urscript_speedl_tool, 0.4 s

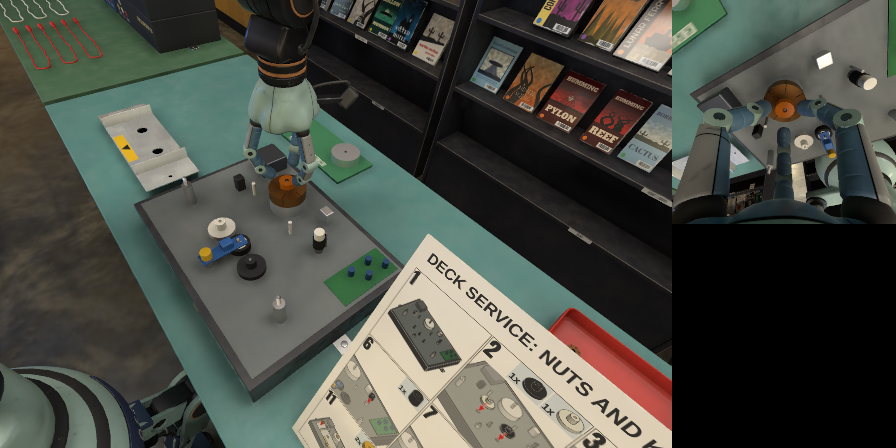R -54 366 436, 0 100 0, -29 0 -96, 35, tips 0 -25 147, 22 13 147, -22 13 147. Base. Camera 1295, 5 75 66, 100 -6 0

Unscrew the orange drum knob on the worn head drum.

speedl(in_tool([-0.001, 0.005, 0.022, 0.00, 0.00, 0.02]), a=5)
rq_move(193)
set_thumb([0.000, 0.000, 0.000])
set_index([0.000, 0.000, 0.000])
set_middle([0.000, 0.000, 0.000])
set_base([0.000, 0.000, 0.000])
